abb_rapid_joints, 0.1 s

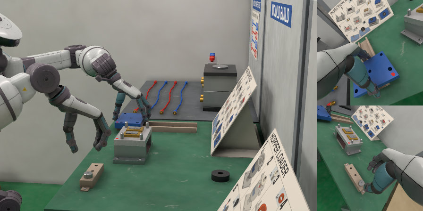R joints -21 76 83 125 93 -75 8, 541 -505 930, 1 1 -100, 96 26 1, 49, tips 21 23 153, 34 92 154, 9 92 155. L joints 133 46 -89 123 61 -75 66, 714 61 851, 1 0 -100, -97 25 -1, 118, tips 22 11 153, 34 -127 155, 9 -127 155. Torso joints 221. Camera 597 -1798 1381, 12 96 -25, 99 -13 -1
T_ROB_R: MoveAbsJ [-21.4,75.9,83.2,125.2,92.5,-74.5,7.5], vmax, fine, tool0;
T_ROB_R: g_MoveTo 48.6;
T_ROB_R: Set_thumb [21.4,23.3,153.3];
T_ROB_R: Set_index [33.8,92.4,154.1];
T_ROB_R: Set_middle [9.0,92.2,154.5];
T_ROB_L: MoveAbsJ [133.3,46.2,-88.8,122.8,61.0,-75.2,65.8], vmax, fine, tool0;
T_ROB_L: g_MoveTo 117.5;
T_ROB_L: Set_thumb [21.6,10.9,152.7];
T_ROB_L: Set_index [33.9,-127.0,154.6];
T_ROB_L: Set_middle [9.5,-127.0,154.9];
Set_torso [221.0];

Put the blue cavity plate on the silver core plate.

T_ROB_R: Set_thumb [21.2,23.4,153.3];
T_ROB_R: Set_index [33.8,92.2,154.1];
T_ROB_R: Set_middle [9.0,92.0,154.5];
T_ROB_L: MoveAbsJ [133.0,46.2,-88.9,122.8,60.6,-75.1,65.9], vmax, fine, tool0;
T_ROB_L: g_MoveTo 117.7;
T_ROB_L: Set_thumb [21.7,11.0,152.9];
T_ROB_L: Set_index [33.9,-126.5,154.8];
T_ROB_L: Set_middle [9.4,-127.2,154.9];
